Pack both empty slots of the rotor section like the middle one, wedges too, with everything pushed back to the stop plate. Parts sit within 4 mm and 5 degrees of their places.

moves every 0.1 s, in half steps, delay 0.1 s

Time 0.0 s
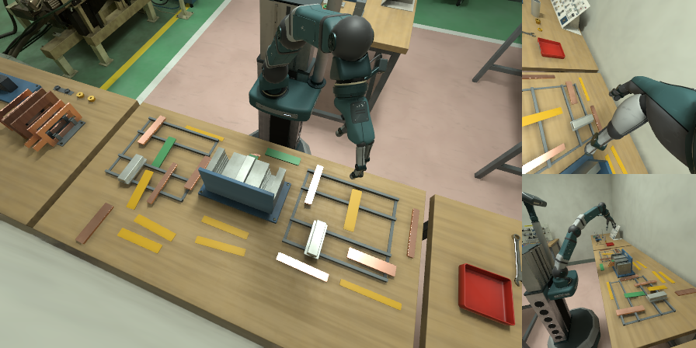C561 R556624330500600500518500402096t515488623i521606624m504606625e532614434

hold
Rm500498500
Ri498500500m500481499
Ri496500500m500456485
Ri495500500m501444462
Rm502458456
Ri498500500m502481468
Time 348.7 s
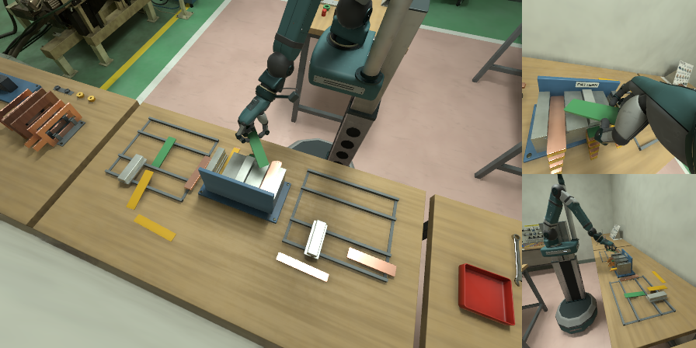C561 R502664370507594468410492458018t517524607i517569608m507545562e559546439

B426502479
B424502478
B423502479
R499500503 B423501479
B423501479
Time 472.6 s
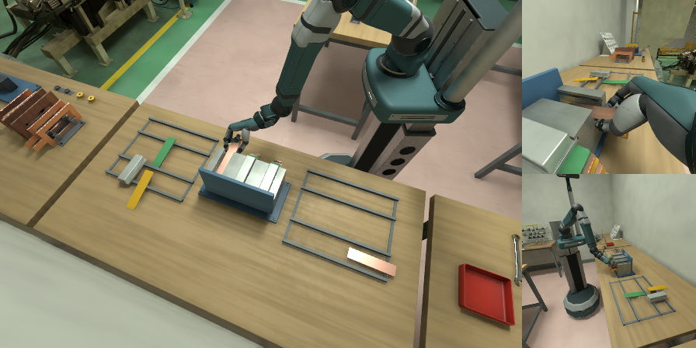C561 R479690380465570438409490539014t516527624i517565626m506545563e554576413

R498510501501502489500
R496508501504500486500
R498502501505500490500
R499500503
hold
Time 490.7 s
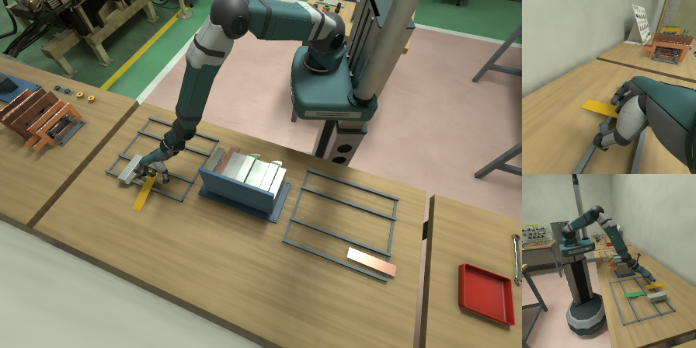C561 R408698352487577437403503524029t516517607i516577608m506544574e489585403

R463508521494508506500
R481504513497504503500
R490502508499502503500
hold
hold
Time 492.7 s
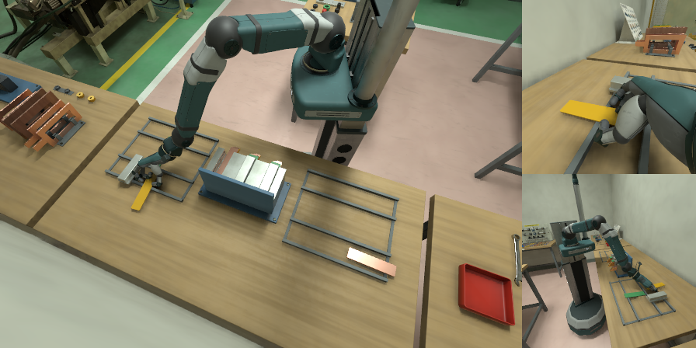C561 R400709356480573434405500530020t517522607i517570608m506544574e483600405

Rt501503499i501495500
Rt500499499i500499500
Rt500502499i500498499m500500499
Rt500504499i501496498m500500497
R500492500t500505499
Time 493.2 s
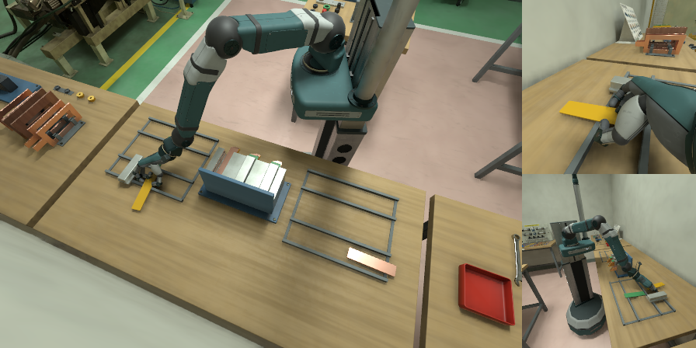C561 R400709356480573434405500530019t517522607i517568608m506544574e483600405

R500478500t500506498i501494498m500500497
R500454500m500500497
R500430500m500500497
R502414499m500500497
R502406499
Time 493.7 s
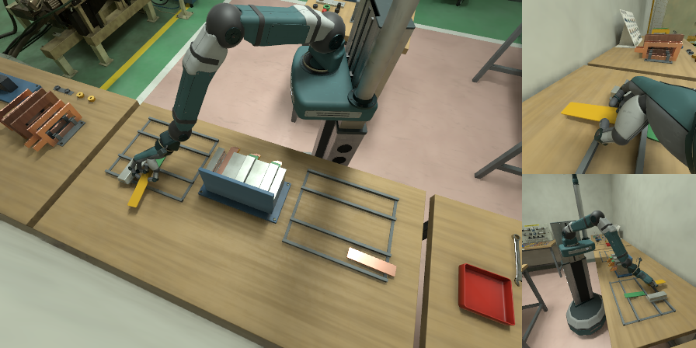C561 R400698356480573434405500530018t517523607i517568608m506544569e484592406

R499404498t500505498i501493497m500500497
R499404498500500500500
R501412497
R502428499m500500497
R500454500
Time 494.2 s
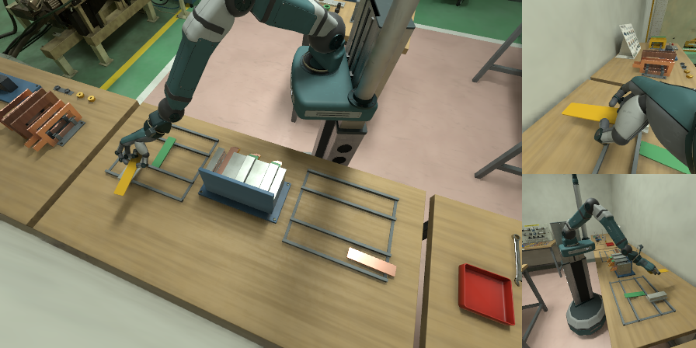C561 R400675356479572434405500530018t517523607i517568608m506544566e492575409

R500480500
R499494498
hold
hold
B497500498
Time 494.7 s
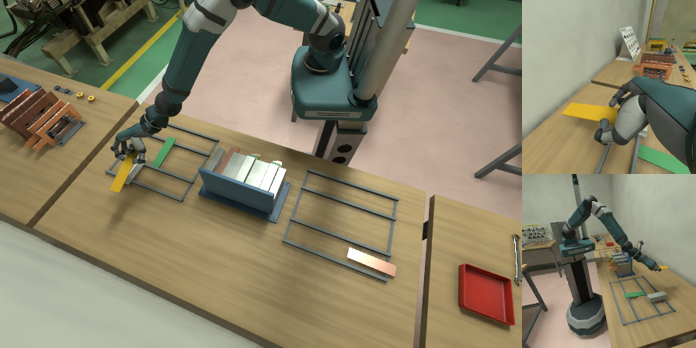C561 R400671356480573434405500530018t517523607i517568608m506544563e494571410

B489500493
B476500486
B463501479
R505496503 B452501472
B443502467
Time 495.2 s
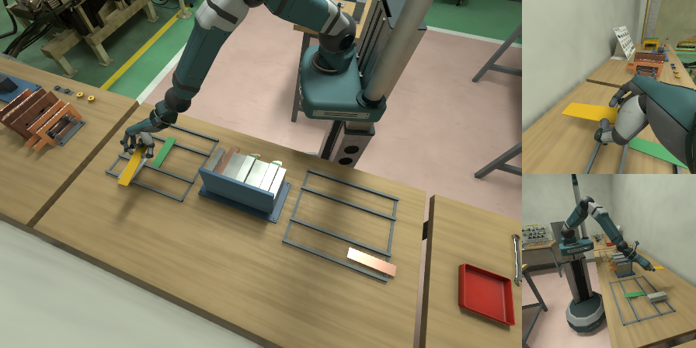C561 R407671363477573435406500534018t517523607i517568608m506544563e501571412

B437502463
B433502460
B433502460
B434502460
B439502462
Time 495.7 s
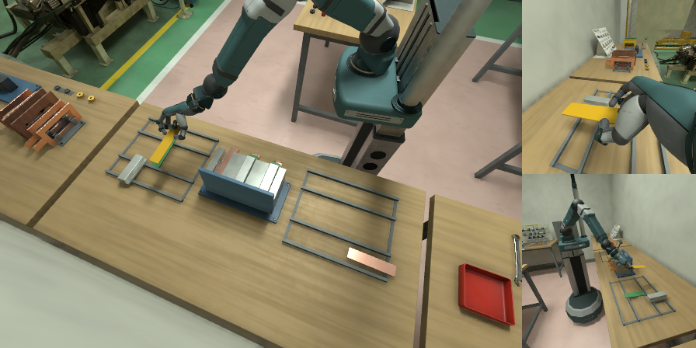C561 R431671382468573439412500547018t517523607i517568608m506544563e530571418

B446502467
B455501473
B465501481
B479501488
R497502499 B491500495
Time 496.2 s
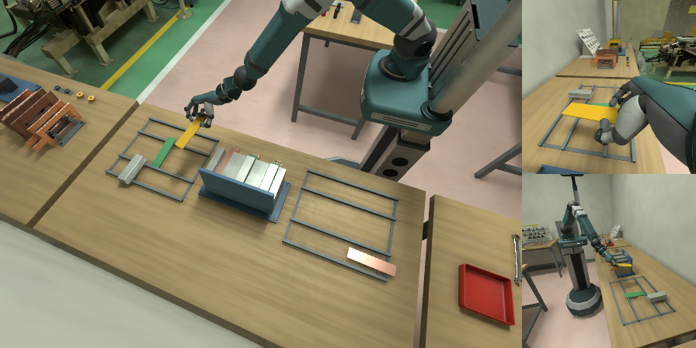C561 R450670394462573443417500556018t517523607i517568608m506544563e554571420

hold
hold
hold
hold
hold
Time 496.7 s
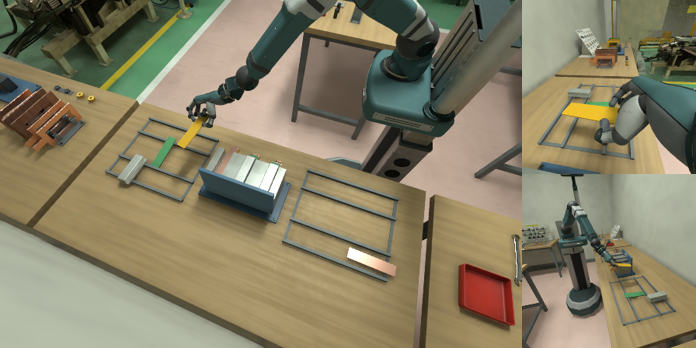C561 R451671394462573443417500556018t517523607i517568608m506544563e556571420

R502500499
R517502488501496502500
R534504476503492503500
R551508464505488503500
R564508458506486504500
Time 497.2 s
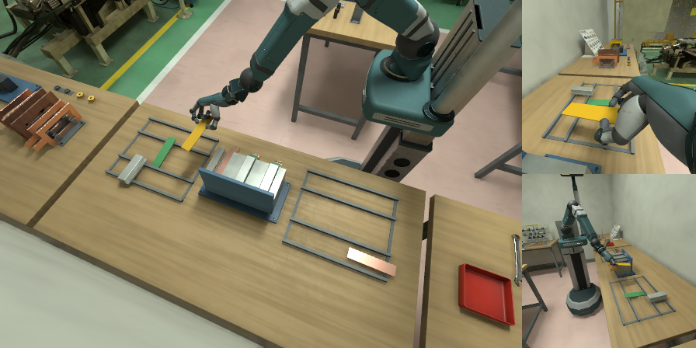C561 R455671391463573443415498553018t517523607i517568608m506544563e557570419

R575510452506484506500
R577512453506484504500
R570514458506486504500t499505498m500501499
R558518464503488503500
R538518475501492504500
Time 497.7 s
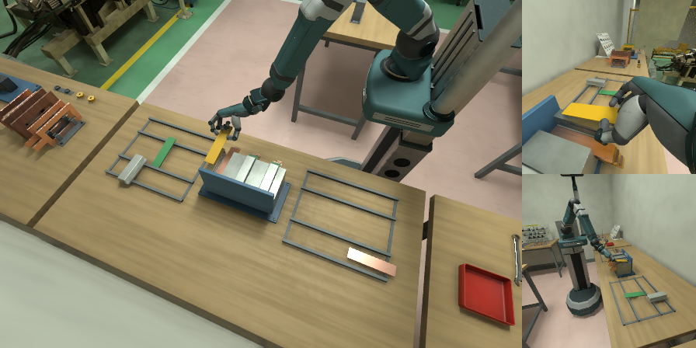C561 R473675381467575442409491541018t517523607i517568608m506545563e562565414

R522516484501496502500
R510510492
R505504496
R501502497
hold
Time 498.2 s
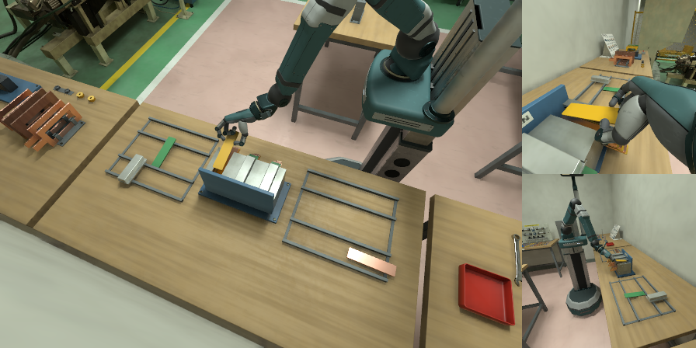C561 R477677378468574442408490539019t517523607i517568608m506545562e562566412

hold
R500498500500500500500
hold
hold
R503512501494504500500
R503524503488506502500
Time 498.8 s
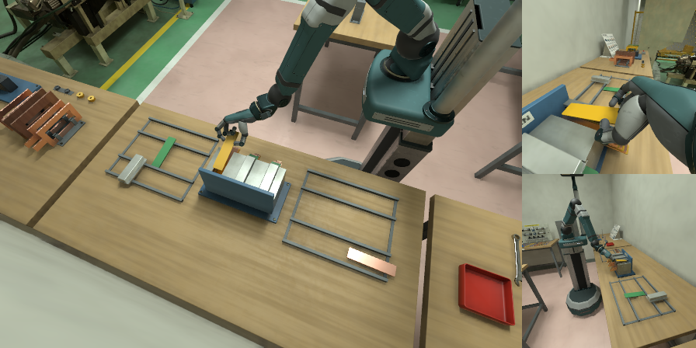C561 R477677378468574442408490539019t517523607i517568608m506545562e562566412

R503524503491506503500
R501514502
R503506501500500500500
R502502499502498499500
R500502500503498497500
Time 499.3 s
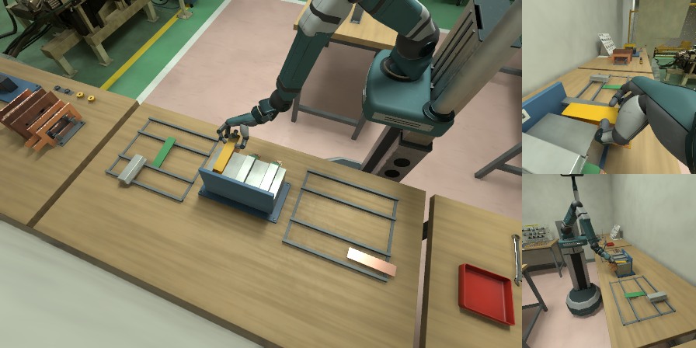C561 R478682378465571439410491542019t516523607i517568608m506545562e559569411

R500502500505498496500
R500500500508496497500
R500502500508496497500
R500506500
R500510500500500500500
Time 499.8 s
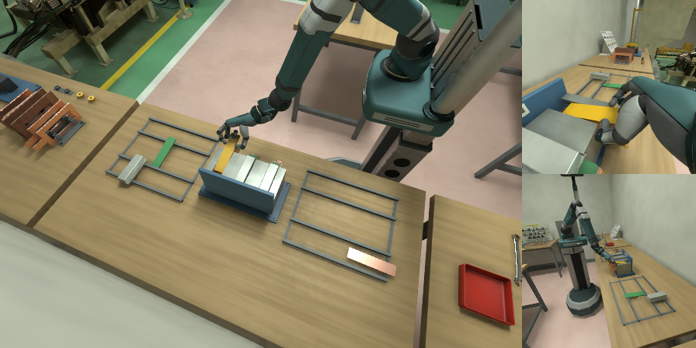C561 R478682378468574441408492539019t516523607i517568608m506545562e560569411

R502514499
R502516499496502501500
R500516500496502501500
R500518500496502501500
R500516500
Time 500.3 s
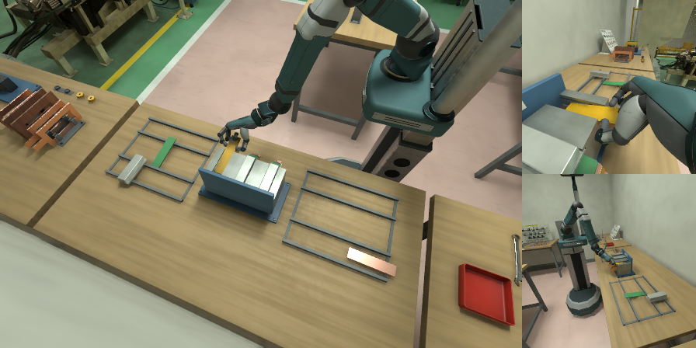C561 R478686378467574441409492540019t516523607i517568608m506545562e558572410

R500516500
R500516500499500498500
R501516502500500494500
R499518503503500489500
R497516503504500488500
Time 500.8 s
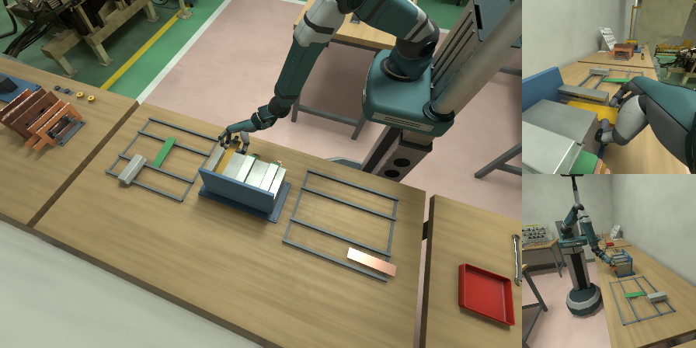C561 R478690378468573440409494541019t516523607i517568608m506545562e556575410

R499510503503500491500
hold
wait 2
Rt499503499i501494498
Rt500501499i501498499
Rt500499500i500501500
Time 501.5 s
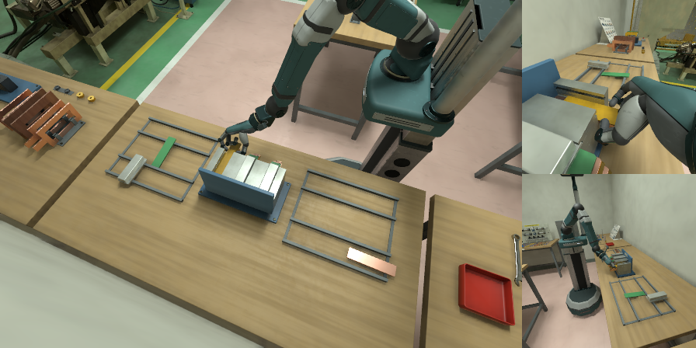C561 R478692378473577442409499541019t517523607i517568608m506545562e556575410

Rt499496500i499503500
Rt499494500i499506500
Rt499496500i499507500m500499505
Rm500498507
Ri500502499m500499508
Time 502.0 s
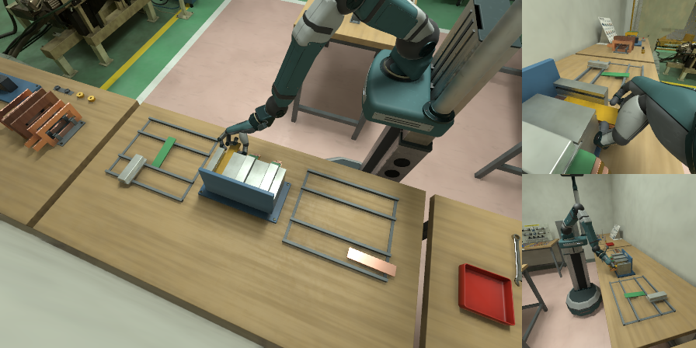C561 R478693378473577442409499541026t516518607i516574608m506545563e556575410

Rt500500499m500500506
R500500500m500500505
R501502502
R506502513504500499500m500500502
R511502528506500498500
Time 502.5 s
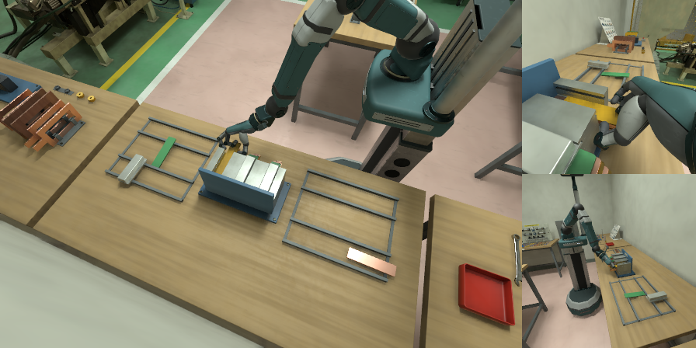C561 R478693378473576442409499541026t516518606i516576607m506543573e556575410

R516500535508500497500
R515500533507500496500
R507500521505500496500
R503500509
hold
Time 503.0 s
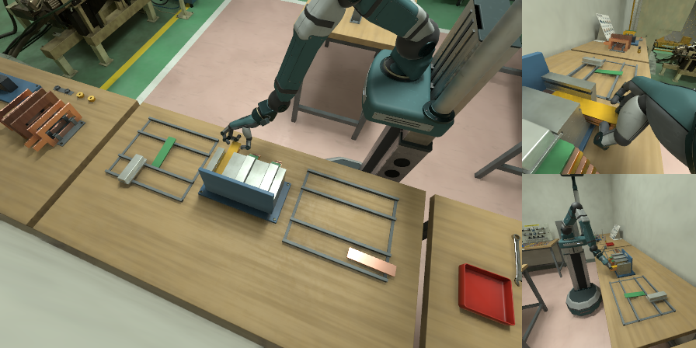C561 R481693385475580446409499541026t516518606i516576607m506543574e556573413

hold
R499500503t501504500i501495500
hold
Rt501504500
Ri500495500
Rt500502500i500495500
